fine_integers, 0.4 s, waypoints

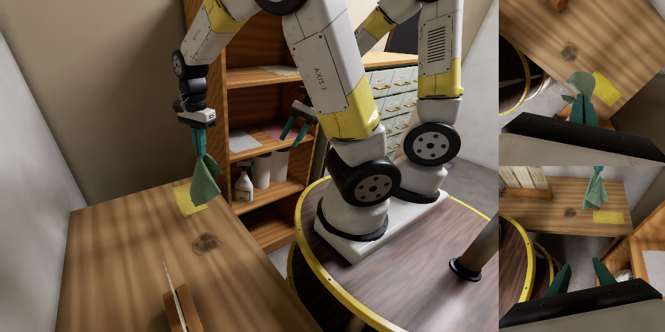R 441 52 996, -1 56 -83, 96 24 15, 50. L 478 390 1020, 1 0 -100, 88 47 1, 2. Camera -147 581 1363, 73 -44 -53, -51 -86 1
44141,5197,99565,-16121,-21721,-6527,4978,47831,39009,101974,16090,26900,37,211

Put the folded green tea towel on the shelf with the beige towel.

44121,18323,92566,-17127,-16869,-8711,4978,47833,39035,101970,16100,26902,32,300
